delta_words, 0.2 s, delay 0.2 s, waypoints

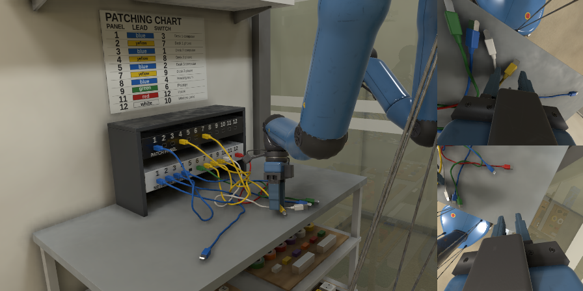R 372 218 1161, -33 92 21, 14 -17 97, 24. L 152 412 939, -3 96 -27, -42 -26 -87, 40. Base. Camera 437, -1 24 97, 100 4 0

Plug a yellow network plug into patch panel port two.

R right 0 L right 3 near 3 tipnear 1 cw 2 B500500500
